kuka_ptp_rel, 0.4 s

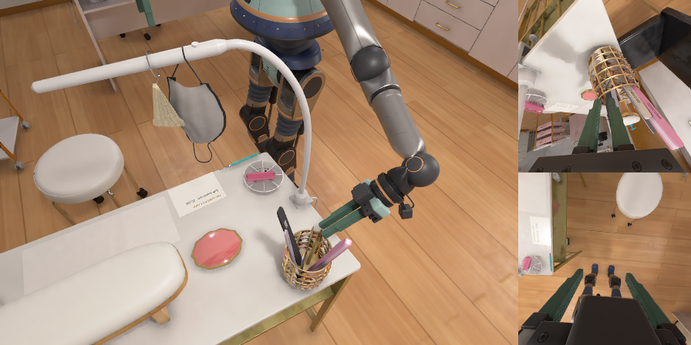R joints 92 4 -74 73 87 -107 70, 459 17 366, 0 0 -100, 0 -100 0, 80. L joints 0 56 50 35 80 -81 -105, 321 714 152, 72 -17 -68, 41 88 22, 14. Torso joints 440. Camera 613 932 793, -29 -53 -79, -87 49 0

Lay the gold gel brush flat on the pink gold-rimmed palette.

L: PTP_REL {A1 2.66, A2 0.66, A3 -1.52, A4 -3.74, A5 -0.04, A6 0.46, A7 -2.22}
